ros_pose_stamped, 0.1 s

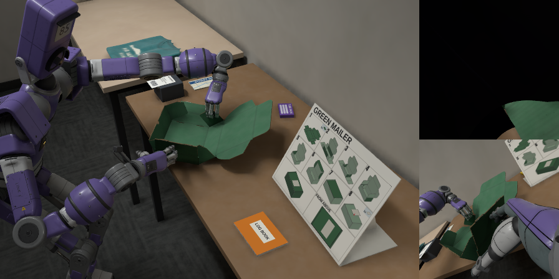R 459 -24 909, -26 90 -34, 96 27 -1, 96, tips 15 -12 123, 21 106 124, 4 106 125, -13 107 122. L 589 313 851, -14 2 -99, 10 99 1, 0, tips 16 -40 123, 20 -53 126, 5 -51 124, -13 -48 122. Base. Camera 900 -1225 1818, -17 80 -57, 99 16 -7
right_pose: {position: {x: 0.4590, y: -0.0239, z: 0.9086}, orientation: {x: -0.494, y: -0.652, z: -0.345, w: 0.461}}
right_gripper: {position: 0.0960}
right_thumb: {thumb_x: 0.0152, thumb_y: -0.0120, thumb_z: 0.1231}
right_index: {index_x: 0.0210, index_y: 0.1061, index_z: 0.1241}
right_middle: {middle_x: 0.0044, middle_y: 0.1064, middle_z: 0.1254}
right_ring: {ring_x: -0.0126, ring_y: 0.1071, ring_z: 0.1218}
left_pose: {position: {x: 0.5893, y: 0.3135, z: 0.8505}, orientation: {x: -0.051, y: -0.996, z: -0.006, w: 0.069}}
left_gripper: {position: 0.0000}
left_thumb: {thumb_x: 0.0164, thumb_y: -0.0404, thumb_z: 0.1233}
left_index: {index_x: 0.0205, index_y: -0.0527, index_z: 0.1256}
left_middle: {middle_x: 0.0053, middle_y: -0.0511, middle_z: 0.1239}
left_ring: {ring_x: -0.0128, ring_y: -0.0480, ring_z: 0.1217}
base: {forward: 0.0000, left: 0.0000, turn_left: 0.000}

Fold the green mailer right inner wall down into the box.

right_pose: {position: {x: 0.4565, y: -0.0228, z: 0.9067}, orientation: {x: -0.496, y: -0.647, z: -0.349, w: 0.462}}
right_thumb: {thumb_x: 0.0155, thumb_y: -0.0127, thumb_z: 0.1230}
right_index: {index_x: 0.0211, index_y: 0.1053, index_z: 0.1240}
right_middle: {middle_x: 0.0037, middle_y: 0.1063, middle_z: 0.1248}
right_ring: {ring_x: -0.0126, ring_y: 0.1070, ring_z: 0.1218}
left_pose: {position: {x: 0.5902, y: 0.3126, z: 0.8495}, orientation: {x: -0.055, y: -0.997, z: -0.008, w: 0.055}}
left_thumb: {thumb_x: 0.0199, thumb_y: -0.0734, thumb_z: 0.1052}
left_index: {index_x: 0.0189, index_y: -0.0292, index_z: 0.1133}
left_middle: {middle_x: 0.0051, middle_y: -0.0424, middle_z: 0.1188}
left_ring: {ring_x: -0.0118, ring_y: -0.0432, ring_z: 0.1195}
base: {forward: 0.0000, left: 0.0000, turn_left: -0.001}
